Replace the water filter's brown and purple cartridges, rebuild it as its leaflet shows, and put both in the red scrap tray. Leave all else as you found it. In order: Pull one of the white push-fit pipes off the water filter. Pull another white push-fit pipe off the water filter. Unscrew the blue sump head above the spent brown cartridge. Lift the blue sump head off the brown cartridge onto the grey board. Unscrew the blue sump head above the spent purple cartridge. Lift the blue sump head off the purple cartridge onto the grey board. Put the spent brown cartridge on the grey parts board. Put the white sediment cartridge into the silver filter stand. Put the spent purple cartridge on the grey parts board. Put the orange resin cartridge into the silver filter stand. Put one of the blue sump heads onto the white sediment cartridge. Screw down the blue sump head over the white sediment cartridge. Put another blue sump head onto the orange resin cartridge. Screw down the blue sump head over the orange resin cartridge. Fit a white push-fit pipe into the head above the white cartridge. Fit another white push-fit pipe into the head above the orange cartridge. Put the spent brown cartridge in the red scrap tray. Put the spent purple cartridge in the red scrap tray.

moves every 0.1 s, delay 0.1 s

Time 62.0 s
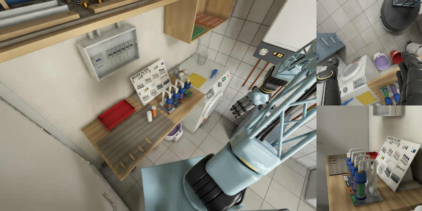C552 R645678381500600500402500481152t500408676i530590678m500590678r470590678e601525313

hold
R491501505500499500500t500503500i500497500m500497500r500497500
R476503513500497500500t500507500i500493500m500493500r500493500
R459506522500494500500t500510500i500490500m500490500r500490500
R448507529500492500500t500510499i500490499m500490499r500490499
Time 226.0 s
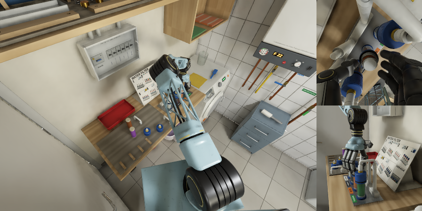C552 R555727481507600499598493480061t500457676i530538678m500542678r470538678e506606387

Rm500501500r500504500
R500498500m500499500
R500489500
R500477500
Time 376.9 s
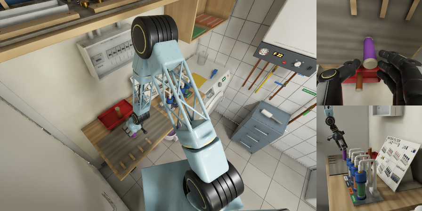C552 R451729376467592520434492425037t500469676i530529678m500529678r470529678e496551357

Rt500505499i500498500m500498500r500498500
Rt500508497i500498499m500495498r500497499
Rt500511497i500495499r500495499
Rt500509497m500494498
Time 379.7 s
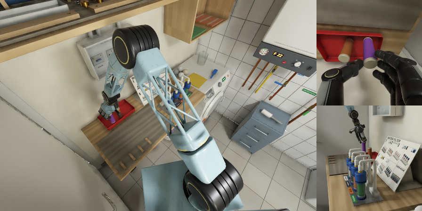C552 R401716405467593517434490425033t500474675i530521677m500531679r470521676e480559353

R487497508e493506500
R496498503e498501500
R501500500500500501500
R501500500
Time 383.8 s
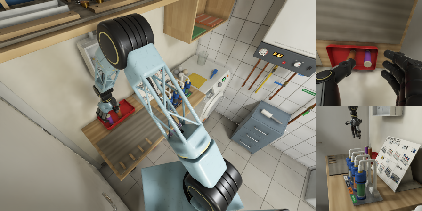C552 R414702390488599507432496427070t500453676i530545678m500546678r470545678e478546339

R524477477495500490500
R516484483496500493500
R509492491
hold
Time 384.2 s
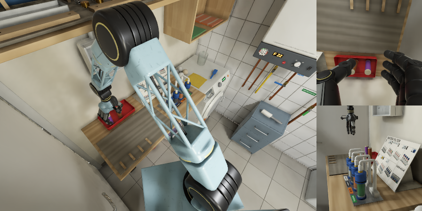C552 R423693381499600501431500427070t500453676i530545678m500546678r470545678e481537330

hold
R500500500500500499500
R500500500
hold
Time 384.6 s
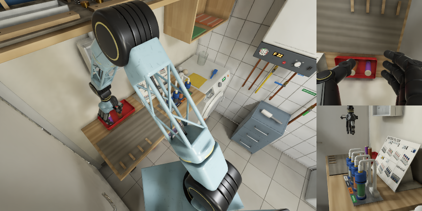C552 R423693381500600500431500427070t500453676i530545678m500546678r470545678e481538330

hold
hold
hold
hold
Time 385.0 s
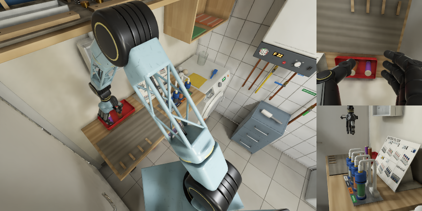C552 R423693381500600500431500427070t500453676i530545678m500546678r470545678e481538330

hold
hold
hold
hold
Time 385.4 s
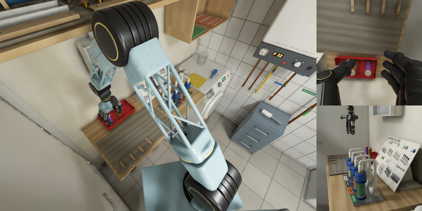C552 R423693381500600500431500427070t500453676i530545678m500546678r470545678e481538330

done
